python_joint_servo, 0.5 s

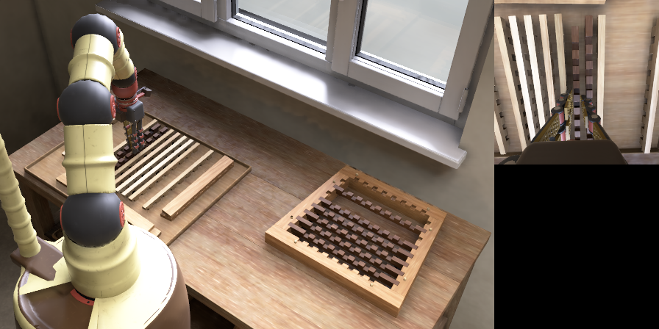R joints -40 40 32 69 0 38 -138, 543 430 50, 0 0 -100, 2 100 0, 17. Torso joints 259. Base. Camera -485 -761 1388, 59 43 -68, 58 -81 0
arm.servo_j([-0.699, 0.706, 0.555, 1.205, -0.007, 0.667, -2.415])
arm.gripper.move(0.017)
torso.move(0.259)
base.move(0.000, 0.000, 0.000)

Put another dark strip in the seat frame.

arm.servo_j([-0.700, 0.720, 0.557, 1.197, -0.007, 0.659, -2.414])
